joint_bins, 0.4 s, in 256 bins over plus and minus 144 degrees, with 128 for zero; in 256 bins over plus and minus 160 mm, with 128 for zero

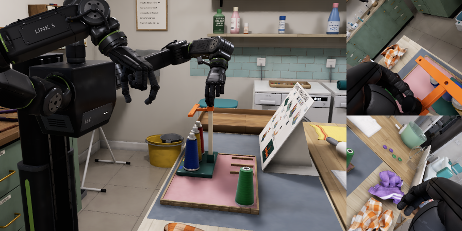R joints 163 72 -129 116 97 -81 34, 438 -323 346, 1 -8 -100, 100 9 0, 34, tips 13 16 104, 20 63 106, 5 63 105, -8 34 55, -18 33 50. L joints 115 48 -103 95 133 -68 -47, 495 139 251, 0 1 -100, -4 100 1, 19, tips 12 -23 105, 20 -55 106, 5 -54 105, -8 -33 55, -18 -33 50. Torso joints 706. Base. Camera 766 -1007 500, -33 91 -25, 94 34 0

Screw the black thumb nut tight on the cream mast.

128 128 128 128 128 128 128 107 128 128 128 128 128 128 128 128 128 128 128 128 128 128 128 126 125 129 123 131 122 118 128 128 140 128 127 115 127 128 117 128 128 128 128 128 128 128 128 128 128 128
